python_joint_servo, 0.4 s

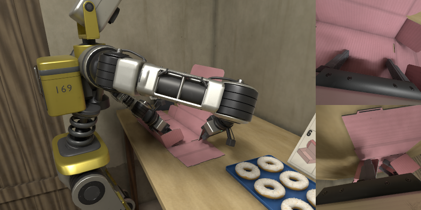R joints 73 49 -101 92 -59 44 -73, 434 -118 43, -4 67 -74, -100 -6 0, 0. L joints 41 26 -93 120 -7 -91 89, 366 33 18, 72 -6 -69, -8 -100 0, 110. Torso joints 427. Base. Camera -119 -773 477, 43 84 -32, 88 -47 -5
right.servo_j([1.268, 0.863, -1.761, 1.610, -1.023, 0.773, -1.278])
right.gripper.move(0.000)
left.servo_j([0.710, 0.453, -1.626, 2.098, -0.121, -1.590, 1.555])
left.gripper.move(0.110)
torso.move(0.427)
base.move(0.000, 0.000, 0.000)

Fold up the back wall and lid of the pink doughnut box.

right.servo_j([1.515, 0.743, -2.016, 1.859, -1.511, 0.590, -0.439])
left.servo_j([0.707, 0.454, -1.627, 2.085, -0.106, -1.580, 1.554])
